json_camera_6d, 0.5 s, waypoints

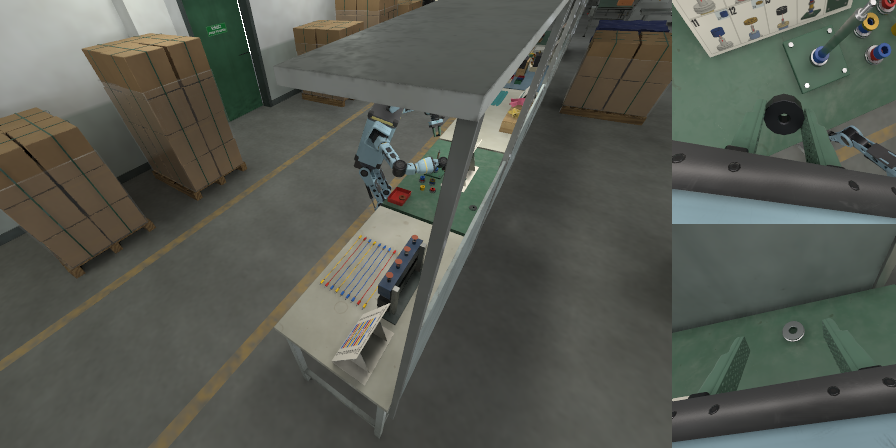R 917 -304 2027, 73 68 -1, -57 60 -56, 80. L 879 -774 2431, 23 93 27, -93 29 -21, 38. Base. Camera 2272, -7 -72 -69
{"right": {"position": [0.917, -0.304, 2.027], "rotation": [0.380, -0.413, -0.827, -0.569, 0.601, -0.562], "gripper": 0.080}, "left": {"position": [0.879, -0.774, 2.431], "rotation": [0.277, 0.202, -0.939, -0.933, 0.292, -0.212], "gripper": 0.038}, "base": [0.000, 0.000, 0.000]}

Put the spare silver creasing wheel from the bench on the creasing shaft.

{"right": {"position": [0.917, -0.295, 2.035], "rotation": [0.390, -0.406, -0.826, -0.569, 0.599, -0.563], "gripper": 0.080}, "left": {"position": [0.880, -0.766, 2.438], "rotation": [0.283, 0.209, -0.936, -0.933, 0.286, -0.219], "gripper": 0.033}, "base": [0.000, 0.000, 0.000]}
